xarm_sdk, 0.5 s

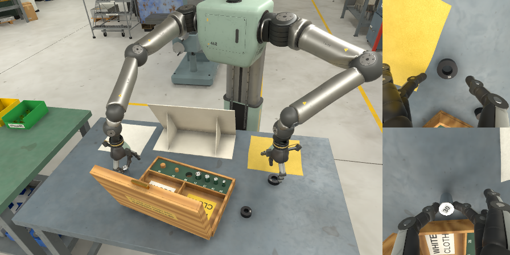R 669 -234 60, 0 0 -100, -99 -14 0, 24, tips 0 -21 144, 23 80 144, 0 20 146, -23 80 144. L 347 366 62, 0 0 -100, 75 66 0, 78, tips 0 49 144, 23 -103 129, 0 -47 147, -23 -103 129. Base. Camera 1169 538 919, -64 -47 -61, -55 83 -7
right.set_servo_cartesian([668.8, -233.8, 60.3, -179.9, 0.0, -81.8])
right.set_gripper_position(159)
right.move_thumb(0.0, -21.1, 144.3)
right.move_index(23.0, 80.0, 144.5)
right.move_middle(0.0, 20.1, 146.2)
right.move_ring(-23.0, 80.0, 144.5)
left.set_servo_cartesian([346.6, 365.8, 62.4, -179.8, -0.1, 131.2])
left.set_gripper_position(529)
left.move_thumb(0.0, 48.7, 144.4)
left.move_index(23.0, -102.9, 128.8)
left.move_middle(0.0, -47.5, 146.5)
left.move_ring(-23.0, -102.6, 129.1)
base.move(0.0, 0.0, 0.0)

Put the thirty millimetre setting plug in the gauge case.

right.set_servo_cartesian([652.1, -197.4, 120.9, -180.0, -0.1, -82.3])
right.set_gripper_position(59)
right.move_thumb(0.0, -2.3, 136.1)
right.move_index(23.0, 79.6, 144.7)
right.move_middle(0.0, -11.7, 131.3)
right.move_ring(-23.0, 79.6, 144.6)
left.set_servo_cartesian([346.1, 365.6, 62.7, -179.8, -0.1, 131.2])
left.set_gripper_position(533)
left.move_thumb(0.0, 49.2, 144.4)
left.move_index(23.0, -103.6, 128.9)
left.move_middle(0.0, -47.8, 146.5)
left.move_ring(-23.0, -103.1, 129.4)
base.move(0.1, -0.1, 0.0)
